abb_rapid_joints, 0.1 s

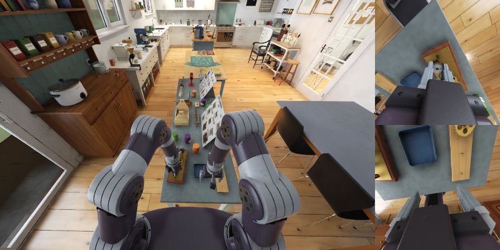R joints -12 21 32 120 0 6 12, 325 -131 134, 0 0 -100, 0 -100 0, 94. L joints -19 29 36 101 1 14 152, 378 82 107, 0 0 -100, 72 69 0, 24. Torso joints 805. Base. Camera 25 0 865, 72 0 -70, 0 -100 0
T_ROB_R: MoveAbsJ [-12.4,21.4,32.0,120.4,0.1,6.2,12.3], vmax, fine, tool0;
T_ROB_R: g_MoveTo 94.0;
T_ROB_L: MoveAbsJ [-18.6,28.6,35.8,101.4,0.6,14.1,151.7], vmax, fine, tool0;
T_ROB_L: g_MoveTo 24.2;
Set_torso [805.0];
Set_base [0.0,0.0,0.0];

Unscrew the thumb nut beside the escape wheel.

T_ROB_L: MoveAbsJ [-18.6,28.6,35.8,101.4,0.7,14.2,151.7], vmax, fine, tool0;
T_ROB_L: g_MoveTo 39.2;
Set_base [0.0,-0.1,0.0];
